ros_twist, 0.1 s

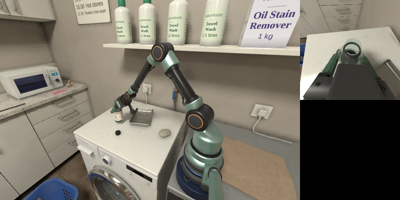R 560 -143 102, 69 -18 -70, -25 -97 0, 58. Camera 23 379 537, 42 -79 -45, -88 -47 0

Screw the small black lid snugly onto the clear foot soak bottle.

twist: {linear: {x: -0.033, y: -0.022, z: -0.027}, angular: {x: 0.01, y: -0.02, z: -0.13}}
gripper: {position: 0.052}
